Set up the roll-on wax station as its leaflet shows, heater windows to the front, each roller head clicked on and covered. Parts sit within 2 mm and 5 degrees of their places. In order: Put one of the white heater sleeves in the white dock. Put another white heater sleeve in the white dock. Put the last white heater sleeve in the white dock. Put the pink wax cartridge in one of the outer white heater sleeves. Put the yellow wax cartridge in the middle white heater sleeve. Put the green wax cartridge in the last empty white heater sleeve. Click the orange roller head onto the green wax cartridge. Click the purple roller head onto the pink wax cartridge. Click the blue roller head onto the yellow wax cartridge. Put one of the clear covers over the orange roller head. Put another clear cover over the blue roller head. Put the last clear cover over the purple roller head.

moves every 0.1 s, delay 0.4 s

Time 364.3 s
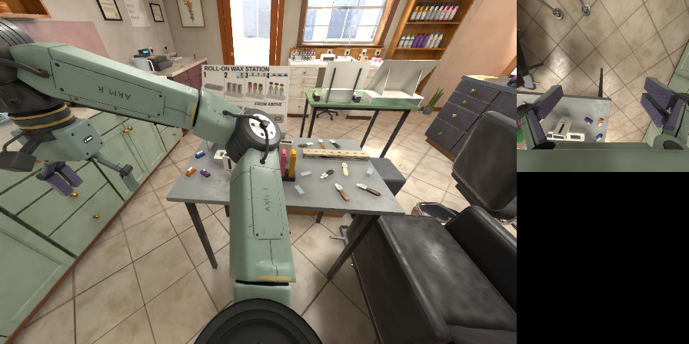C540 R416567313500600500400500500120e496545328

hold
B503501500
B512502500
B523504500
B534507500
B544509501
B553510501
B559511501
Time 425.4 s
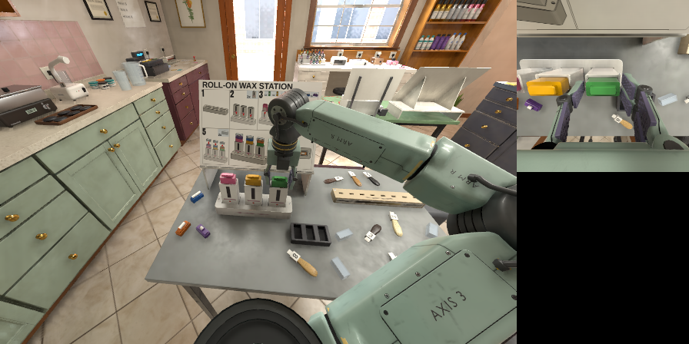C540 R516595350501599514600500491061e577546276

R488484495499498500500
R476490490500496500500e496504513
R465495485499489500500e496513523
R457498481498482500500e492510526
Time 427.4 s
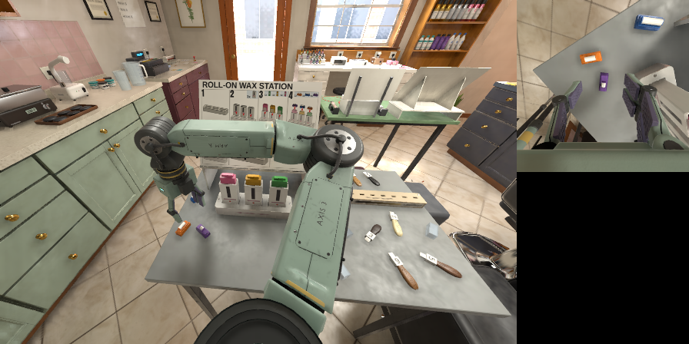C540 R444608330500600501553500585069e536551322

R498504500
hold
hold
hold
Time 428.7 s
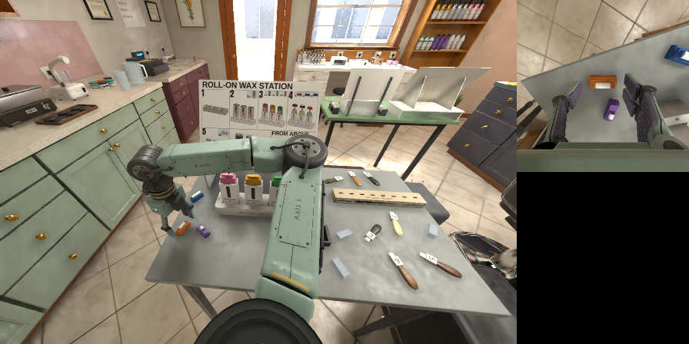C540 R434625330500600500539500592069e524561329

R500499500500500500460
R500500500500500500460
R500500500500500500460
R500500500500500500460
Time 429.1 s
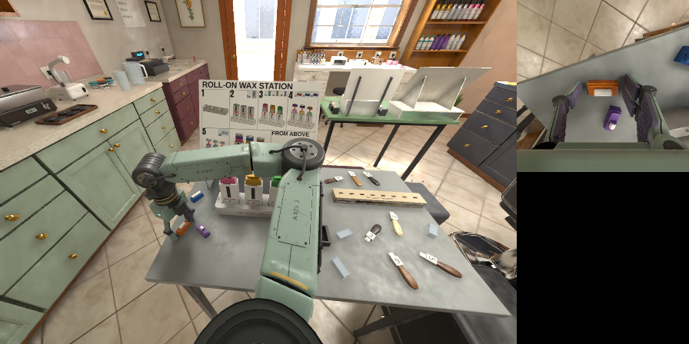C540 R434629330500600500539500592069e524562329

R500500500500500500460
R500500500500500500460
R500500500500500500490
R500500500500500500490
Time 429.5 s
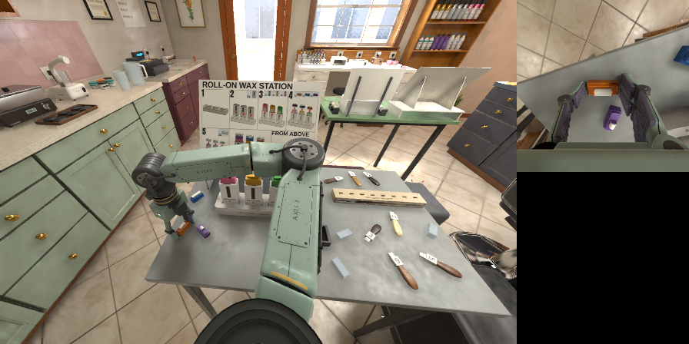C540 R434629330500600500539500592054e524562329

R500498500500500500490
R499487499
R499475499
R500471500
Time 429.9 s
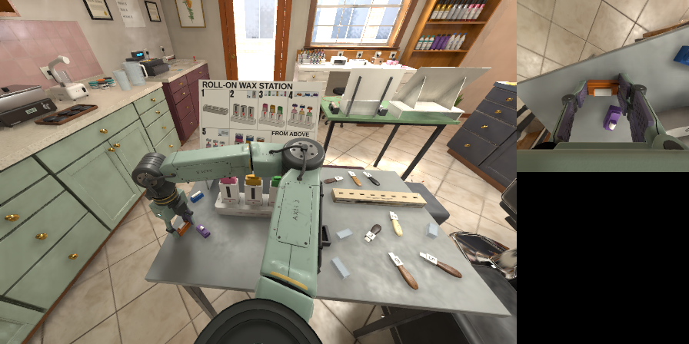C540 R434629330500600500539500592050e524562329

R501474500
R501484500
hold
R499500500
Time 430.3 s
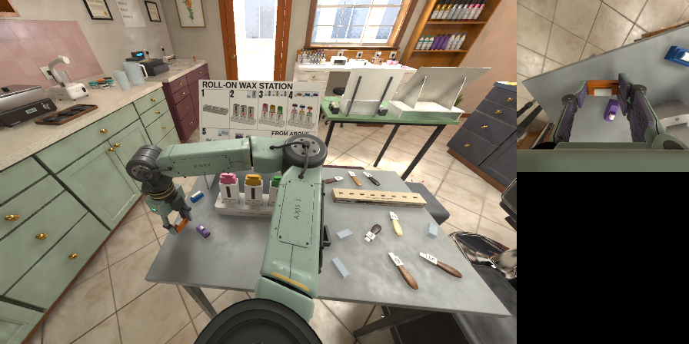C540 R434622329500600500539500592050e524560329

hold
hold
hold
R511494501500503500500
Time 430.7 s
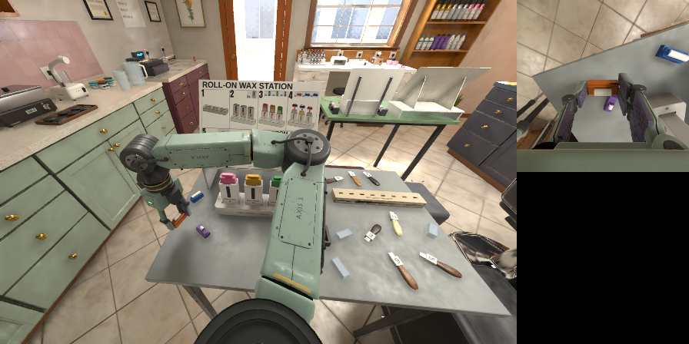C540 R434616329500600500539500592050e524556328

R524486503500507500500
R535478504500513501500
R542473506500518500500
R544472506499521500500
R545472506499522499500
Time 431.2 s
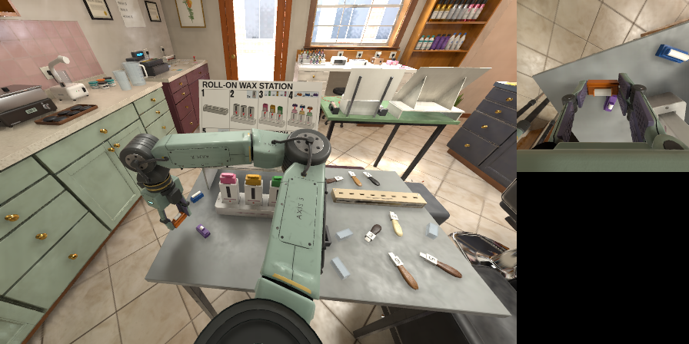C540 R436615329500600500540500591050e526556327

R545471507499522499500
R543470509500522499500
R543470510500522499500
R543471511499521500500e524492472
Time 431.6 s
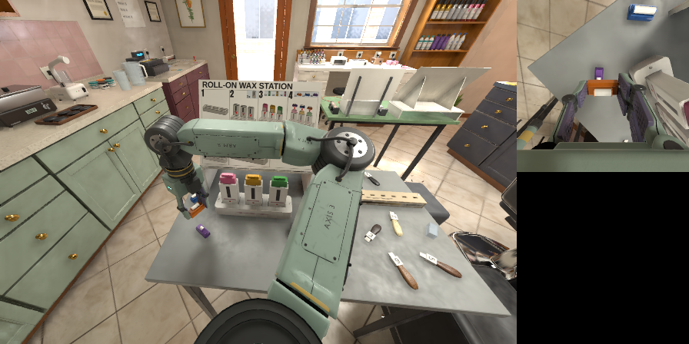C540 R453605332499600500562500579050e542550318

R544471512499522500500e521493473
R544472513500522499500
R544475514500522499500
R543477515500522499500
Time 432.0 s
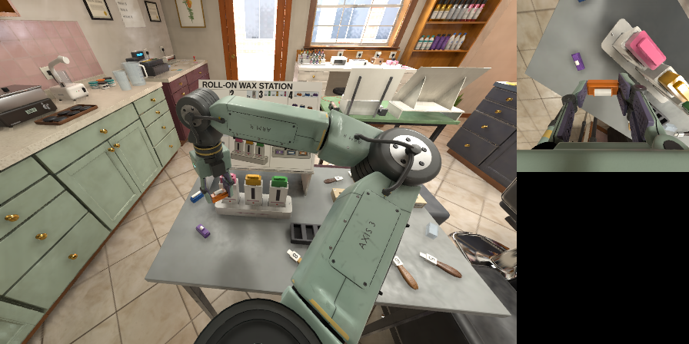C540 R472592335500600500584500554050e556544305

R545480517500522499500
R543485516500519499500
R539491514500515500500
R532496512500510500500
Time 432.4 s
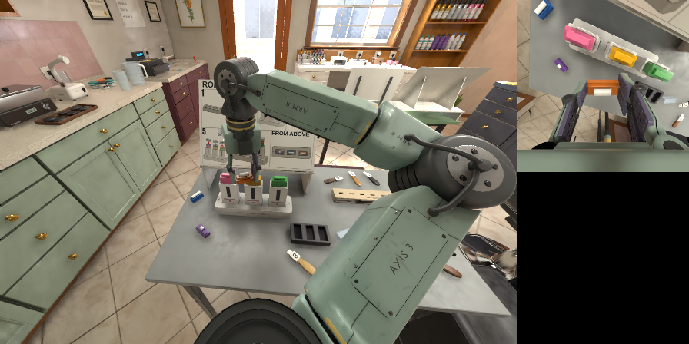C540 R491580341499600500597501524050e565541293

R521499508
R511501505
R504503502
R501503500
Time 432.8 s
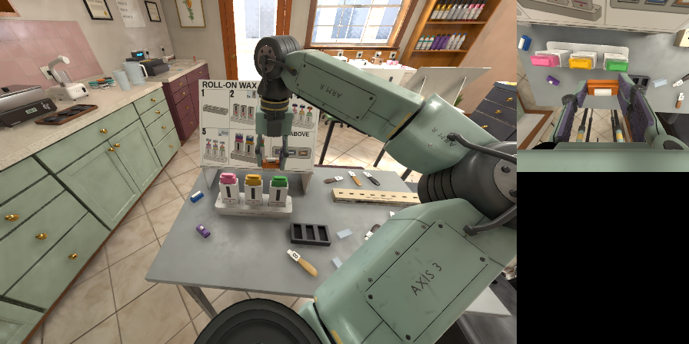C540 R510573347499600500600501495050e569539284

hold
hold
hold
R500513502500501500500
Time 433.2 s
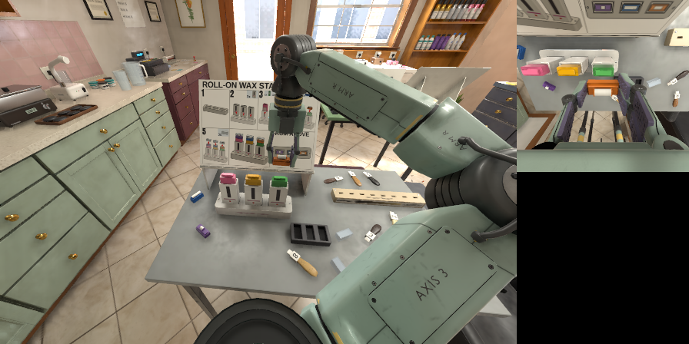C540 R516573350500600500600500491050e570539283

R500525504
R500528504500501500500
R500524501
R500518499
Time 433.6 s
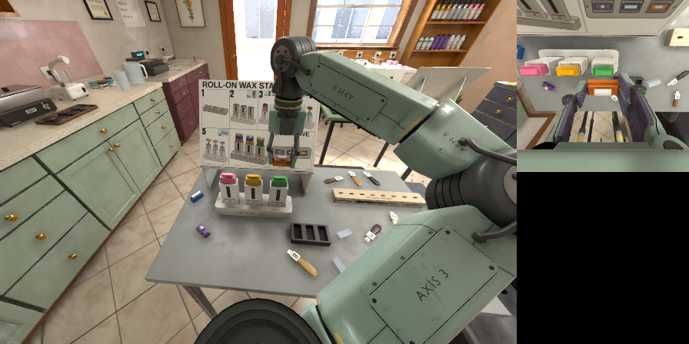C540 R516574350500600500600500491050e570540283

R500511499
R500509500
R501509500
R501510500
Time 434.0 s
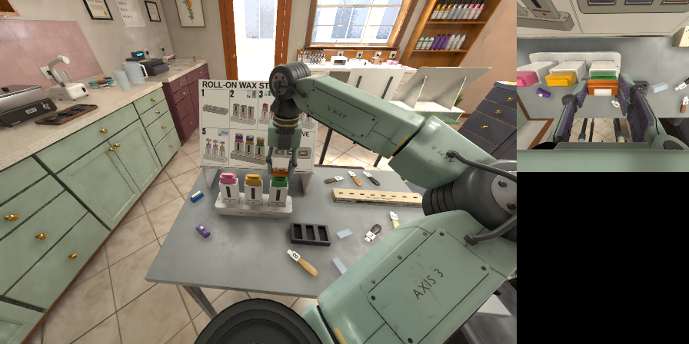C540 R516585351500600500599500490050e572544283

R501511500
R500510500
hold
hold
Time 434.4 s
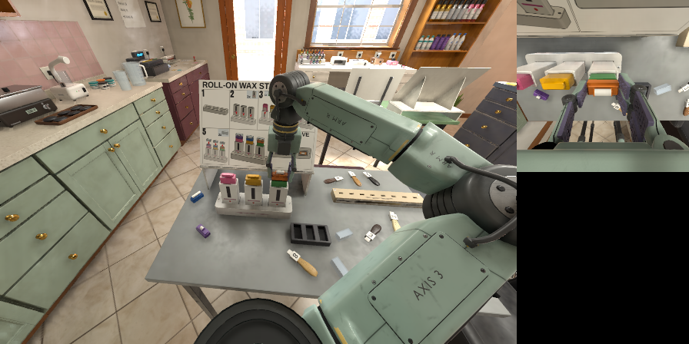C540 R516588351500600500600500490050e573546283

R501504501
R501500501
R500497500
R499495500
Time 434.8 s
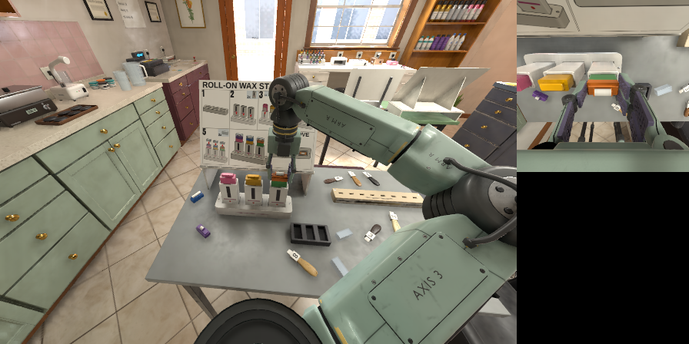C540 R516589351500600500600500490050e573546284

hold
R500498500
hold
hold
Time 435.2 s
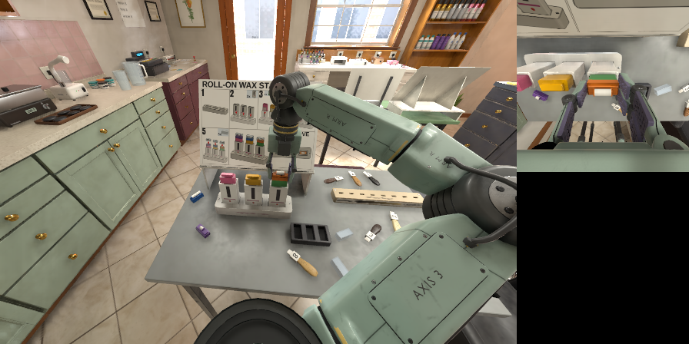C540 R516588351500600500599500490050e573546283

hold
hold
R500502500
R500505500500500500514
R500504500500500500511
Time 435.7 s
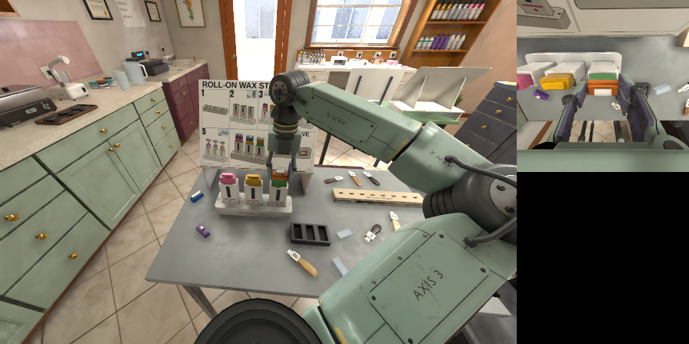C540 R516588351500600500600500490050e573546283

hold
hold
hold
hold
R499489499
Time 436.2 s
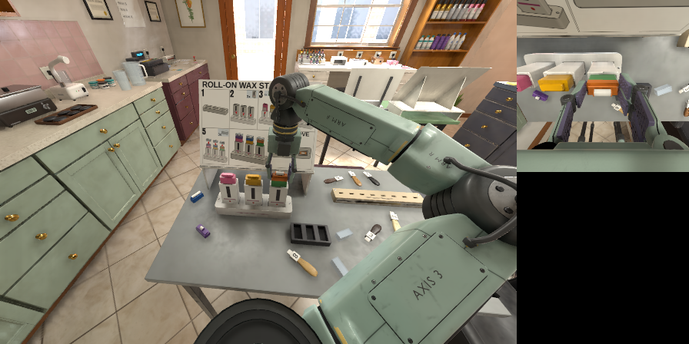C540 R516589351500600500600500490056e573546283

R499479499
R499477499
R497480498500501500507
R486485494500503500500
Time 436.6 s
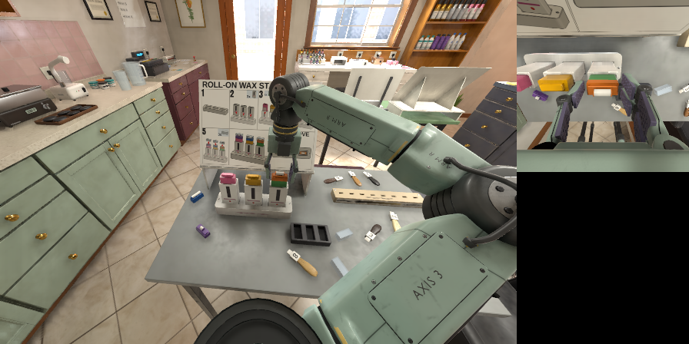C540 R516589351500600500600500490061e573546283

R473490489500506500500
R462497484500510499500e489490509
R454502481500512500500e489500518
R452510481500511500500e488501521
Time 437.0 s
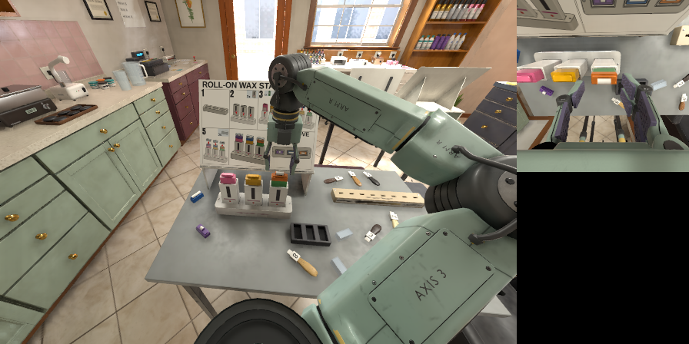C540 R515579350500600500599500489063e571542283

R451517482500511500500e486504525
R453521485500512501500e484507527
R456524488499512501500e483513530
R457528488499512501500e481514531
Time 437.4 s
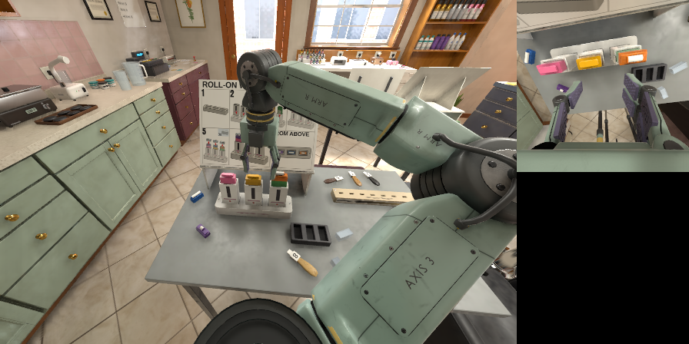C540 R497578343500600500597500474068e567538287

R458530488500512501500e479511528
R461531488500512500500e478515529
R463533487500511500500e477516528
R467533488500510501500e478509521
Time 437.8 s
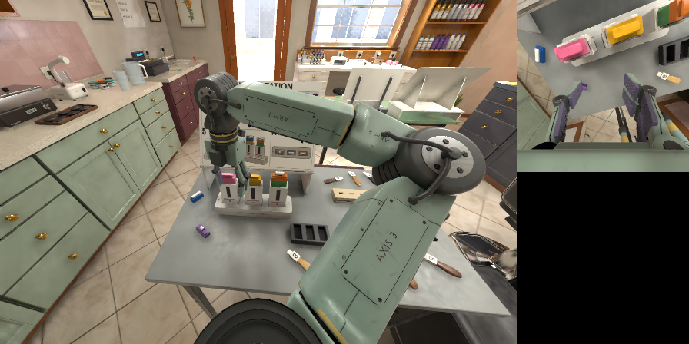C540 R477588337501600500591499458068e560541299

R473529489501509501500e482504515
R481525491501506501500
R489520495
R494514497
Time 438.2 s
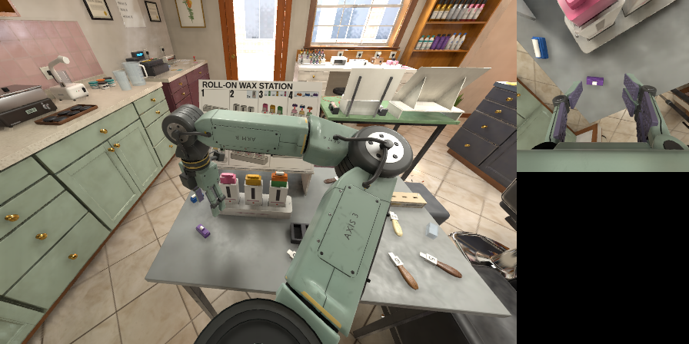C540 R460602331501600500582499443068e549547312

R497508498
hold
hold
hold
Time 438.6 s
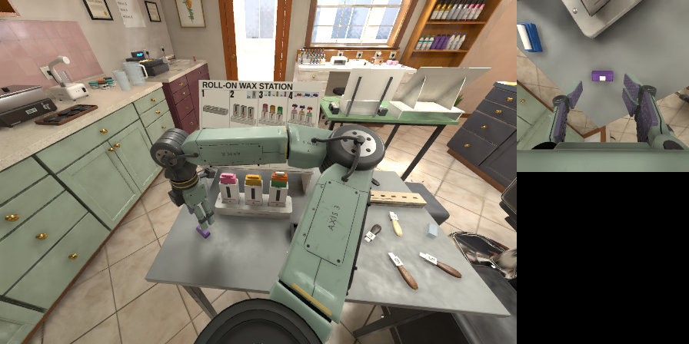C540 R453613328500600500578500437068e543549317

R500511500
R499522499
R498528499
R499527500
R500522500
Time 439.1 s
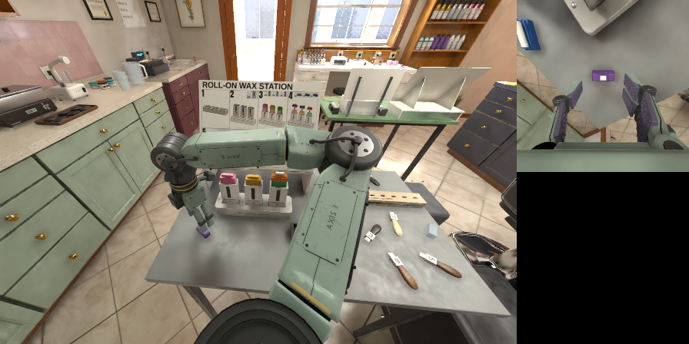C540 R452614327500600500578500437068e542550318

R500516500
R500508500
hold
hold
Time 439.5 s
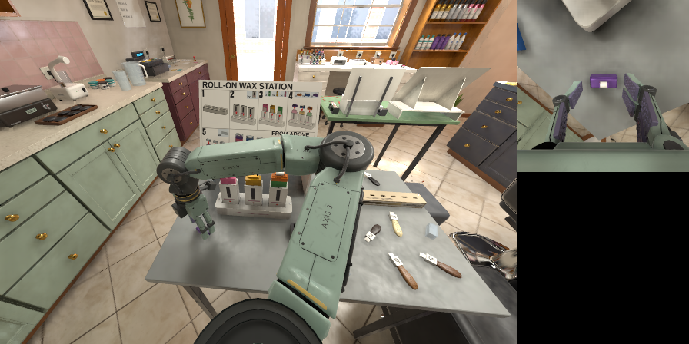C540 R452625327500600500578500437068e541554320

R500500500500500500460
R500500500499500500460
R500500500499500500460
R500500500500500500460
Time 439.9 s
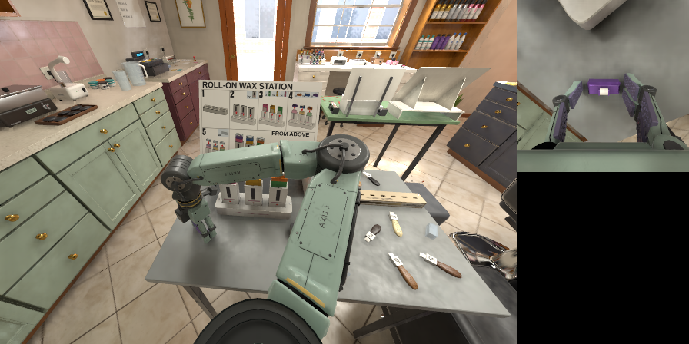C540 R452629327500600500578500437068e541556321

R500500500501500500460
R500500500500500500460
R500500500500500500490
R500500500500500500490
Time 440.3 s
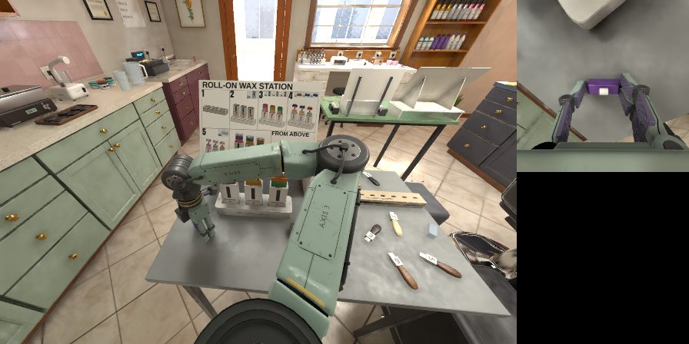C540 R452629327500600500578500437052e541556321

R500498500500500500490
R500487500
R500476500
R501472500
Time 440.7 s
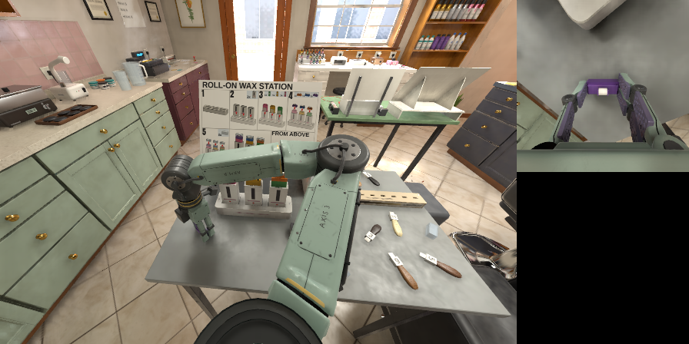C540 R452629327500600500578500437050e541556321

R501474500
R501485500e501497498
R500495500
hold
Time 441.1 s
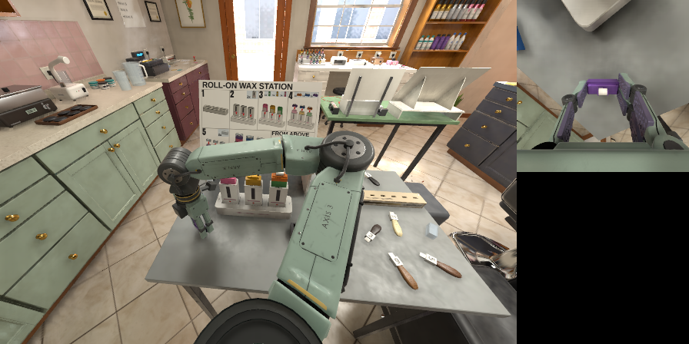C540 R452622327500600500578500437050e542553319

hold
R504490504500498500500
R509478508500495500500
R512467512500490500500
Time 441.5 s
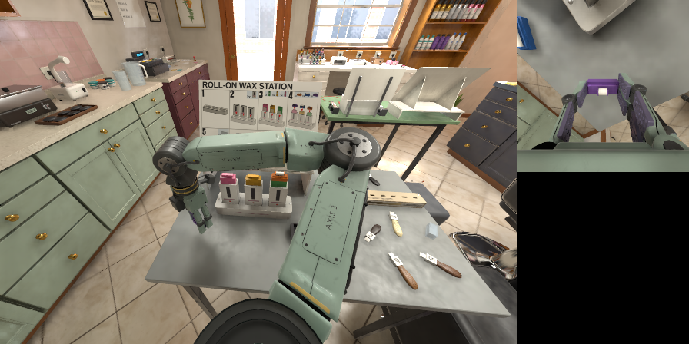C540 R452617327500600500578500437050e542551318

R514460515500486500500
R515456517500485499500
R514455518500484499500e503494495
R514455519500484500500e501496497
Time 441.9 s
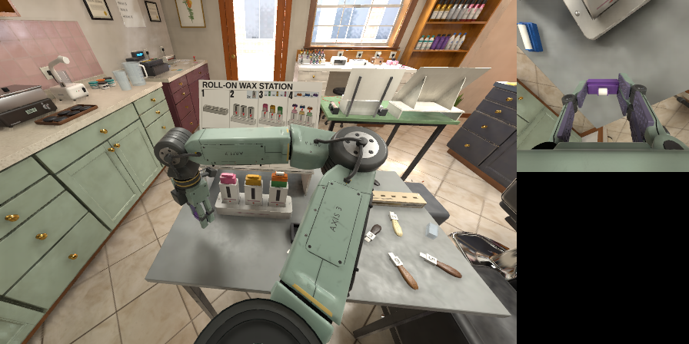C540 R455610329500600500581500442050e544549317

R516456520500484500500
R518459522500484499500
R520465524500485499500
R520476525500488499500
